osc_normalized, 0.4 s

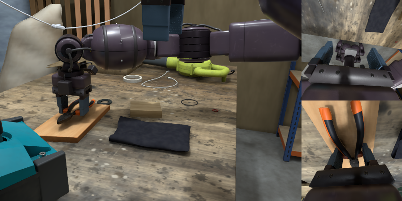R 937 -107 45, 0 1 -100, -100 -8 0, 54. L 633 71 299, 0 0 -100, 0 -100 0, 94. Camera 521 518 344, 27 -90 -35, -96 -29 2

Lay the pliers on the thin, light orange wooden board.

[0.000, -0.002, -0.013, 0.000, 0.000, 0.000, 0.07, 0.000, -0.004, 0.000, 0.000, 0.000, 0.000, -1.00]
